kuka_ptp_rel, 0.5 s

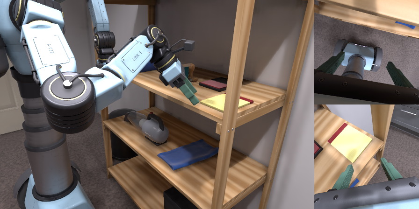R joints -20 59 23 133 33 -90 62, 363 -497 894, 50 -39 -77, -65 -76 -4, 71. L joints 124 -18 -137 110 -61 31 -84, 287 -46 812, 0 1 -100, -1 -100 -1, 110. Torso joints 222. Camera -114 -951 1132, 55 74 -38, 80 -60 0

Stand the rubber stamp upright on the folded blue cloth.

R: PTP_REL {A1 23.92, A2 5.10, A3 -24.54, A4 -6.75, A5 -5.53, A6 17.13, A7 -5.40}
